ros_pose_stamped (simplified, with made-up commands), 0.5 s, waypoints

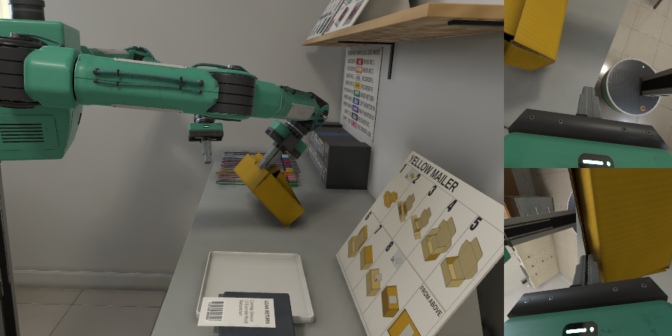R 627 -50 163, -64 2 -77, 77 0 -64, 2. L 510 180 131, -2 -57 -82, -100 3 0, 0. Base. Camera 278 -1143 457, 27 93 -25, 96 -27 3
right_pose: {position: {x: 0.6273, y: -0.0497, z: 0.1633}, orientation: {x: -0.668, y: -0.662, z: 0.236, w: 0.245}}
right_gripper: {position: 0.0022}
left_pose: {position: {x: 0.5101, y: 0.1801, z: 0.1307}, orientation: {x: 0.665, y: -0.686, z: 0.206, w: 0.212}}
left_gripper: {position: 0.0000}
base: {forward: 0.0000, left: 0.0000, turn_left: 0.000}

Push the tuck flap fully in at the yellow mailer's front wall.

right_pose: {position: {x: 0.5749, y: -0.0485, z: 0.1351}, orientation: {x: -0.698, y: -0.694, z: 0.120, w: 0.129}}
right_gripper: {position: 0.0000}
left_pose: {position: {x: 0.5098, y: 0.1793, z: 0.1298}, orientation: {x: 0.665, y: -0.686, z: 0.207, w: 0.212}}
base: {forward: -0.0001, left: -0.0001, turn_left: 0.000}
